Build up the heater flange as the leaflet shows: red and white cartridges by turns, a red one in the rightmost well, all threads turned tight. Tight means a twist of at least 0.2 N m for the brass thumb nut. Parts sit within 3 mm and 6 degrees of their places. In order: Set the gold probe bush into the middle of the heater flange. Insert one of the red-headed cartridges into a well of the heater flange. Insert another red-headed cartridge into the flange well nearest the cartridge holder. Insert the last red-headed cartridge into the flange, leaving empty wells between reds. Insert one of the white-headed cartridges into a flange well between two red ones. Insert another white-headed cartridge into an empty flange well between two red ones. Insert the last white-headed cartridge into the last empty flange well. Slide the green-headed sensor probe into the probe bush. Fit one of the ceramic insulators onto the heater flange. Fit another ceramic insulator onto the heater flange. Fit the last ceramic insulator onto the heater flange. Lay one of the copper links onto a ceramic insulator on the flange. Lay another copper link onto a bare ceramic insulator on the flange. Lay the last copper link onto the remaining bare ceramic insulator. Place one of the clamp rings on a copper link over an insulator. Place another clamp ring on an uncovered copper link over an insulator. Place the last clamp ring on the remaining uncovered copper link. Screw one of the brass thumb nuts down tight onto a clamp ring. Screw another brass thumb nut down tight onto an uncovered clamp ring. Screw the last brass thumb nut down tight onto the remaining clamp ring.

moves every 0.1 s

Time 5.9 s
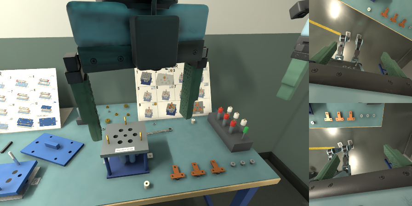C531 R574532314501600500594499534110e624493257 L497530287499600500594500534110e430498257 E480531

hold
R500501500
Re501498500 L500501500e499499500
Re502495501 Le498496501
Re502493501 Le498494501
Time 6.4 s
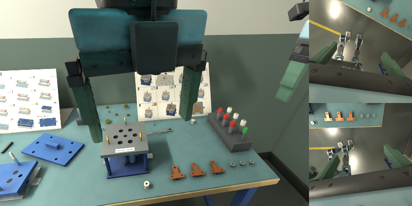C531 R574533314501600500594499534110e624493257 L497531287499600500594500534110e429498257 E480531

Re502492501 Le497493501
R500501501e503490501 Le497492501
Re503487502 L500501500e497489500
R500502500e504486502 L500502501e496488500
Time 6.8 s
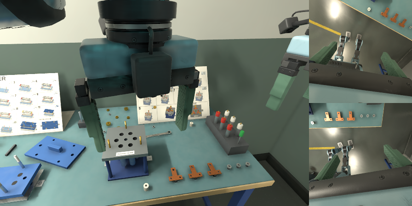C531 R573541317501600500594499534110e624495260 L496538289499600500594501534110e427501260 E480531

Re504484502 Le496487500
Re503482502 Le497487499
Re502481502 Le498486498
R499501500e502481503 Le498485497
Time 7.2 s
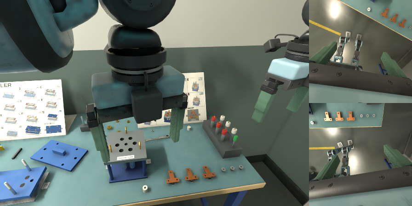C531 R572551321501600500594499534110e624498265 L494549294499600500594501534110e425505263 E480531

Re501480503 Le499485496
R500501500e500480502 Le500486496
Re500481502 L499501500e500487495
R500500500e500483502 L500500499e501487495
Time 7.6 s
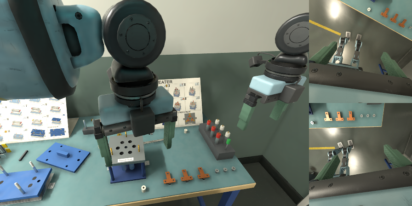C531 R569562327501600500594499534110e622500272 L492560300499600500594501535110e422510268 E480531

R500499500e499484502 Le502488494
Re499487501 L500500500e502491495
R500499500e499490500 Le502492495
R500499500e499493500 L500499500
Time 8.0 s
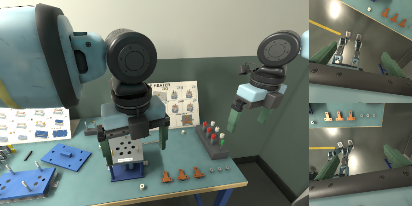C531 R567570333501600500594500535110e620501278 L490567306499600500594501534110e421513271 E480531

hold
hold
hold
hold
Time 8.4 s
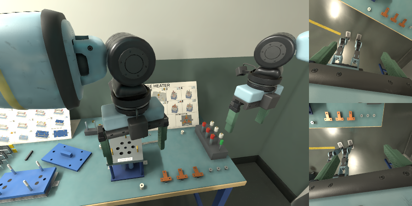C531 R567570334501600500594499535110e619501279 L490568306500600500594500534110e421513272 E480531

hold
hold
hold
R501499500
R503499500500501500500
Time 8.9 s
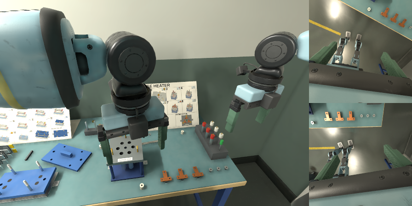C531 R567570334501600500594500535110e619501279 L490567306500600500594500534110e421513272 E480531

R505499500501502501500
R507499500501503501500
R510499500500504501500
R511499500500504502500
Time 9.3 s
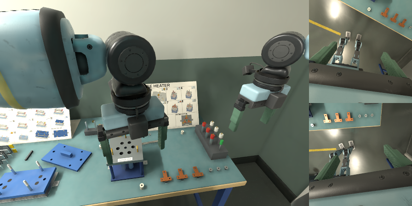C531 R571570334499600501596501530110e622503277 L490567306500600500594500534110e421513272 E480531

R512499500501505503500
R514500500501505503500
R515501499500505503500
R515502499500506504500
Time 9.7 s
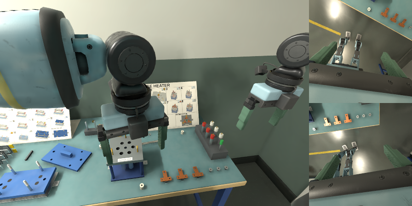C531 R576570334495600502597505523110e627508273 L490567306500600500594500534110e421513272 E480531

R514504499500506504500
R513505498500506504500
R512506498499506505500e513517491
R511508498499506506500e513522493
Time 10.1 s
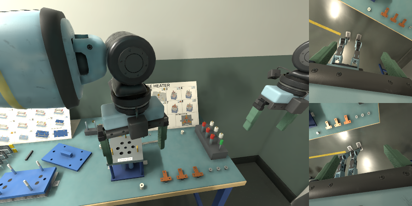C531 R582572333486599502598514513110e633515269 L490567307500600500594500534110e421513272 E480531

R509510499499505506500e512523494
R507512499498505506500e511525497
R503511499498504506500e510526498
R500512499498503506500e508528501
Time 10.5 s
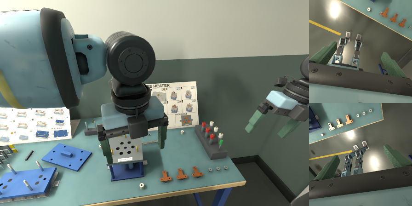C531 R585577333478597501597522506110e638526267 L489567307500600500594500534110e421513272 E480531

R497514500497502505500e506527504
R493513502497501505500e504524506
R489513502497500505500e502526510
R486512503498498505500e500526512
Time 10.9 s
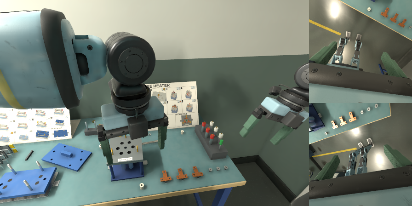C531 R581583334469595497595531503110e639538270 L489568307500600500594500534110e421513272 E480531

R484510504498497504500e498523514
R482510504497497503500e496522518
R480507505498496502500e494518518
R478507504499495501500
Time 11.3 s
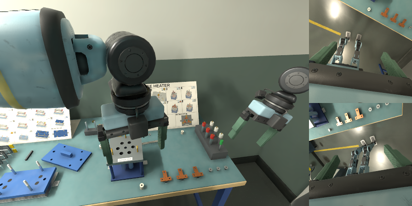C531 R573587335465593492593536507110e638547277 L490567306499600500594500534110e421513272 E480531

R477505504499495501500
R477503505499495500500e489508523
R477500506500494498500e487501524
R475498506501493497500e485499525
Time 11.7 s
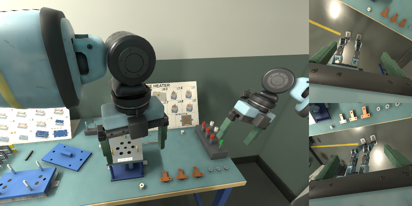C531 R564589337466593488593535514110e633551286 L490567306499600500594500534110e421512272 E480531

R474496507501493495500e484498526
R479495506502494495500e485494522
R483496505502495495500e487493518
R485493505503495495500e486491517
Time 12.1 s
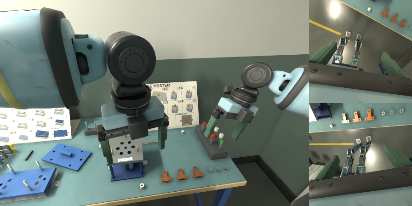C531 R555586340474596488593528523110e627549296 L490567306499600500594500534110e421513272 E480531

R487492505503495494500e486488516
R489492505503496493500e487487514
R490492505503497493500e488487512
R492491505503497494500e490486509
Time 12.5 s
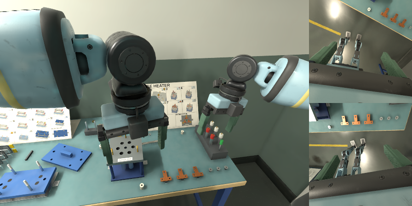C531 R550583342485598491594517530110e621544302 L490567307499600500594500534110e421513272 E480531

R494492504503498494500e490486508
R496492504504498494500e490486507
R497491504504498495500e492488505
R497493504503499495500e493488504
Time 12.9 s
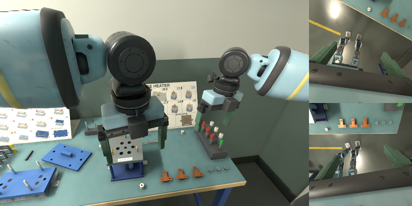C531 R549580344493600496594508533110e617538305 L490567307499600500594500534110e421513272 E480531

R498494503502499495500e493489504
R499494503502499496500e494491503
R499495502502499497500e495492502
R500496501502500498500e497495501
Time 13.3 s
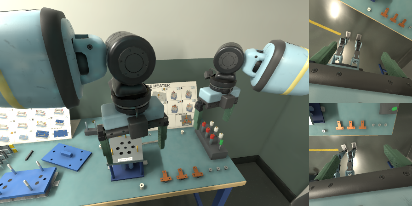C531 R548577345499600499594501535110e614534307 L490567307499600500594500534110e421513272 E480531

R500498501e499496500
R500499501500500499500
hold
hold
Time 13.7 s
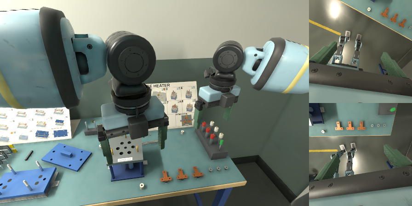C531 R548577345500600500594500534110e613532307 L490567306499600500594500534110e421512272 E480531

hold
hold
B505502495
B514505486
B526509474
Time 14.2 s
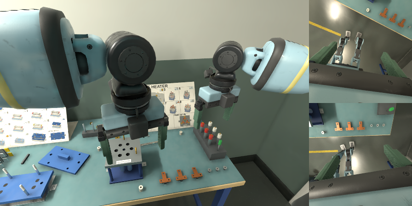C531 R548576345500600500594500534110e613532308 L489567307499600501594501534110e421513271 E480531

B538512463
B548514454
B555516448
B559518443
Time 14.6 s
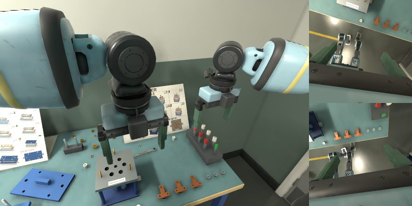C531 R548577345500600500594500534110e614532307 L490567306499600500594500534110e422512267 E480531

B561518441
B559517442
B556516446
B550515451
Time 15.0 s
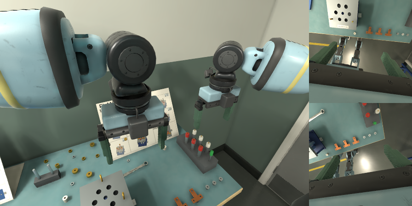C531 R548577345500600500594500534110e614532306 L490567306500600500594500534110e422512268 E480531

B542513459
B531510469
B520506480
B508502492
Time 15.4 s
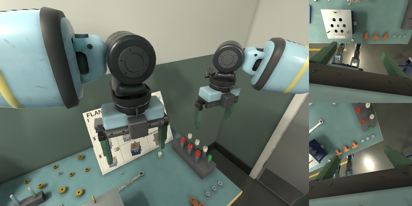C531 R548577345500600499594500534110e614532306 L490567306500600500594500534110e422512270 E480531

hold
hold
hold
hold
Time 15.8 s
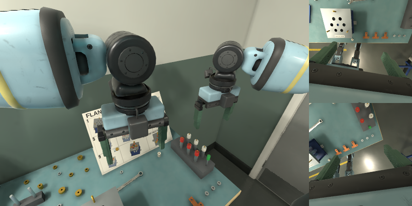C531 R548577345500600500594500534110e613532307 L490567306499600500594500534110e421513272 E480531

hold
hold
hold
E501501
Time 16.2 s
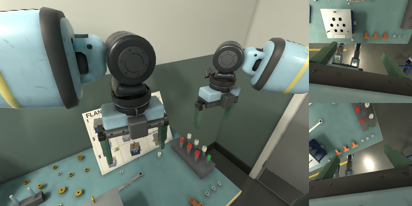C531 R548577345500600500594500534110e613532307 L490567306499600500594500534110e421513272 E480531

E511516
E529542
E545566
E550573
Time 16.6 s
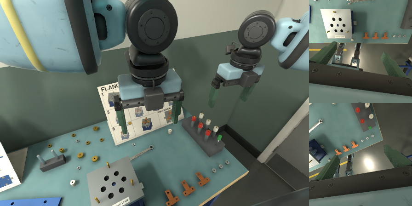C542 R562573340500600500597500522110e622528294 L500563309500600500597500522110e427508283 E487542

E538556
hold
hold
hold
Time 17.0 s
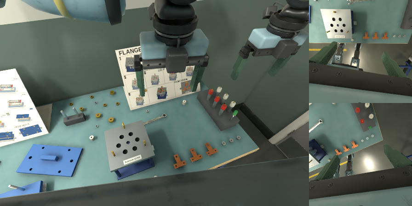C550 R573570335500600500599500512110e628525283 L508560310500600500599500512110e433505292 E493550

hold
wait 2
L484511508500499500460
L467522517500499500460
L456529524500498500460
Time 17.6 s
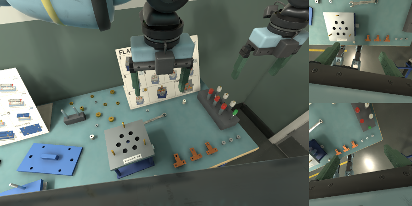C550 R573570335500600500599500512110e628525283 L501565314499600500599501513090e427509293 E493550

L453531525500498500460
L451534526500497500460e462518497
L452533525500497500500
L451532525500497500500
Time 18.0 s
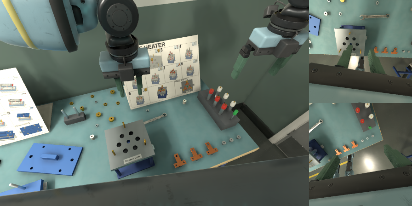C550 R573569335500600500599500512110e628525283 L480579325500600500599500517036e411517292 E493550

L451533526500496500500
L451533526500496500500
L451533526501496500500e477518493
L451532526501496501500e481516493
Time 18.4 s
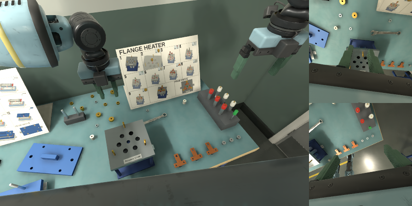C550 R574570335500600500599500512110e628525283 L458594337500600500597500523036e398527289 E493550

L451532525500497501500e484519494
L451533525500497500500e486521495
L451533526501496500500e490521497
L451532526501496500500e493521498
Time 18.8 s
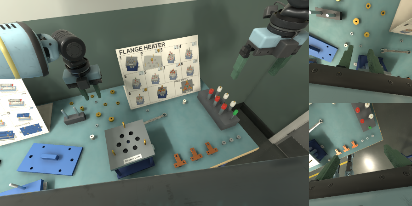C550 R574570335500600500599500512110e628525283 L437608348500600500596500528036e392536287 E493550

L451532526501497500500e498522500
L451533526500497501500e503523503
L452532526500497501500e509524506
L457531523e513525507
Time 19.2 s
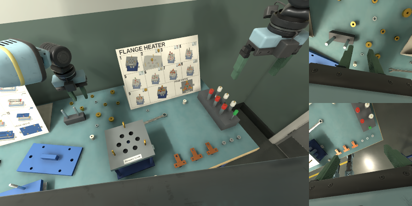C550 R574569335500600500599500512110e628525283 L418621358500600499595500532036e394546288 E493550

L464523521501499500500e517522507
L480513511501499500500e512514505
L494504504
hold
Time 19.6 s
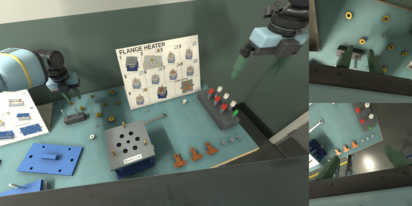C550 R574569335500600500599500512110e628525283 L405629364500600500594500534036e398552291 E493550

hold
hold
hold
L502516500
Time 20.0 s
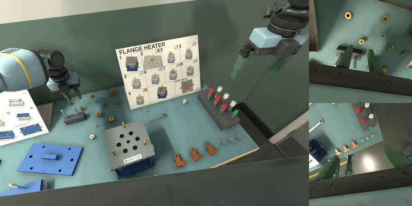C550 R574570335500600500599500512110e628525283 L405630364500600500594500534036e398552291 E493550

L504532501
L504539500
L502533501
L500524500
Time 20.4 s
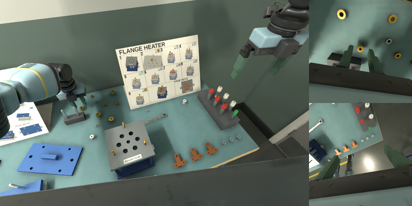C550 R573570335500600500599500512110e628525283 L406644364500600500594500534036e405562292 E493550

L500515500
L500507500
L501503500
hold
hold
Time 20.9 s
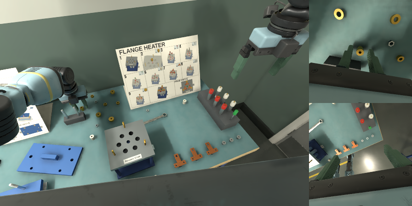C550 R573570335500600500599500512110e628525283 L406648364500600500594500534036e408566292 E493550

L499500500500500500464
hold
hold
hold
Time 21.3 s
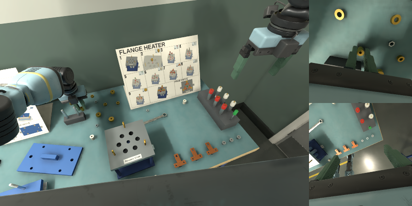C550 R574570335500600500599500512110e628525283 L406648365500600500594500534017e408566292 E493550

L501497500
L501483500
L500466499e477472497
L505451496
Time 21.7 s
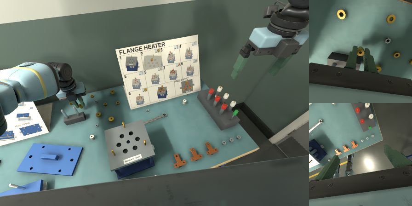C550 R574570335500600500599500512110e628525283 L406643364500600500594500534017e403559292 E493550

L512447489
L522455481
L531466474
L539476468e484476489
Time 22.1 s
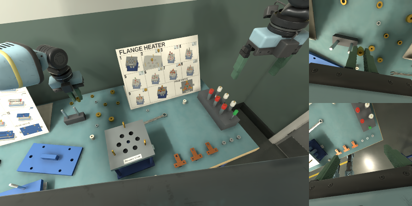C550 R574570335500600500599500512110e628525283 L415621357500600501594500534017e391545286 E493550

L544482464e489479492
L547486461e493483495
L549488460e498487498
L548487461e502488500
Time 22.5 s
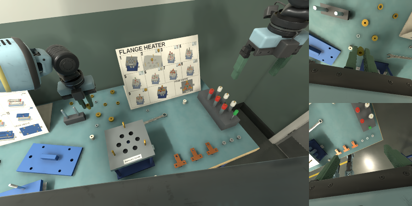C550 R574569334500600499599500512110e628525283 L435614340499600501594500534017e387537284 E493550

L548487461e507489503
L548489460e510490506
L549488461e515489509
L547489461e519491511
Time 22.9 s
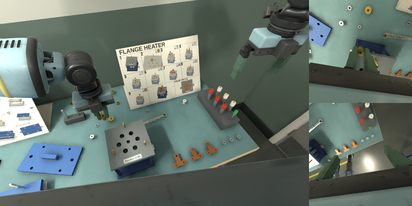C550 R573570335500600500599500512110e628525283 L456609323499600501594500534017e392532286 E493550

L548490460e523491513
L542500465499500499500e525497514
L533511473
L520513483
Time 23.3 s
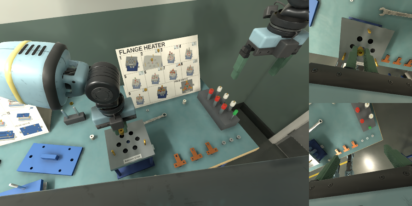C550 R573570335500600500599500512110e628525283 L474609308500600500594500534017e402530292 E493550

L509512492
L502508498
hold
L500500501
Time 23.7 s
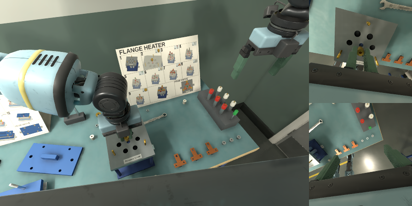C550 R574569335500600500599500512110e628525283 L476612306500600500594500534017e404533293 E493550

hold
hold
L500503500
L501508501501500501500
L501509501
